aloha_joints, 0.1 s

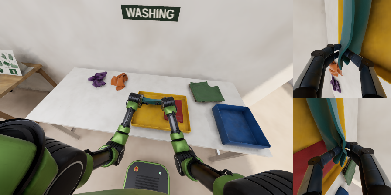R joints -19 12 95 -6 -92 19, 659 -81 128, 83 -3 -55, 55 -1 83, 4, tips 0 -12 144, 12 9 146, -12 8 147. L joints -10 10 98 -1 -91 3, 661 132 125, 83 -9 -55, -55 6 -83, 3, tips 0 11 146, 12 -10 148, -12 -9 148. Torso joints 642. Base. Head 8 52. Camera 109 11 861, 61 9 -79, 14 -99 0
[-0.167, 0.170, 1.707, -0.018, -1.590, 0.051, 0.03, 0.000, 0.011, 0.146, 0.012, -0.010, 0.148, -0.012, -0.009, 0.148, -0.325, 0.207, 1.665, -0.104, -1.599, 0.335, 0.03, 0.000, -0.012, 0.144, 0.012, 0.009, 0.146, -0.012, 0.008, 0.147, 0.642, 0.000, 0.000, 0.000, 0.140, 0.907]

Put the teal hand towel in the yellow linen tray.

[-0.171, 0.159, 1.700, -0.019, -1.601, 0.054, 0.00, 0.000, -0.005, 0.139, 0.012, 0.003, 0.142, -0.012, 0.003, 0.142, -0.326, 0.194, 1.660, -0.094, -1.602, 0.339, 0.00, 0.000, -0.003, 0.140, 0.012, 0.000, 0.142, -0.012, -0.002, 0.142, 0.642, 0.000, 0.000, 0.000, 0.140, 0.907]
